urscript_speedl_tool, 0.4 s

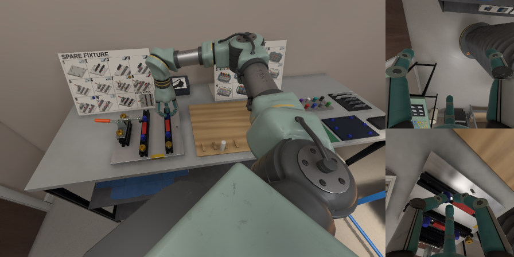R -115 467 504, 0 100 0, 25 0 -97, 16, tips 0 -15 146, 14 8 146, -15 8 146. L -435 229 -96, 0 100 0, 73 0 68, 142, tips 0 82 147, 71 -41 147, -71 -41 147. Base. Head -43 49. Camera 552, 0 75 66, 100 0 0

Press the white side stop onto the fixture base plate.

speedl(in_tool([0.140, 0.145, -0.036, -0.01, -0.01, -0.09]), a=5) # right
rq_move(196) # right
set_thumb([0.000, -0.021, 0.000]) # right
set_index([0.014, 0.007, 0.000]) # right
set_middle([-0.013, 0.008, 0.000]) # right
speedl(in_tool([-0.001, 0.000, 0.000, 0.00, 0.00, 0.00]), a=5) # left
rq_move(0) # left
set_thumb([0.000, 0.000, 0.000]) # left
set_index([0.000, 0.000, 0.000]) # left
set_middle([0.000, 0.000, 0.000]) # left
set_base([0.000, 0.000, 0.000])
set_head([0.00, 0.00])
